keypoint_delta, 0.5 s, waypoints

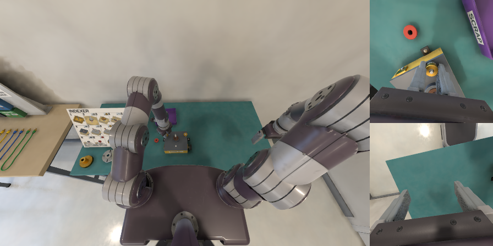R 391 557 255, 0 100 0, -100 0 0, 94. L -131 782 407, -1 100 1, 62 0 79, 25. Base. Head 0 57. Camera 862, 0 84 54, 100 0 0

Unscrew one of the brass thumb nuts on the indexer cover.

R500500500 L500500500451499499548499500 B500500500
